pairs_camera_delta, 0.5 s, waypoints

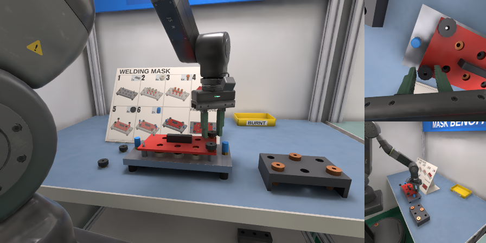R 85 31 537, 2 96 28, -95 10 -29, 35. Base. Camera 265, -2 -96 -28

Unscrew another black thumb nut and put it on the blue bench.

position x=+0 y=+0 z=+0 rotation rx=+0.3 ry=+20.5 rz=+5.9 grip=-35 | base forward=+0 left=+0 turn_left=+0.0
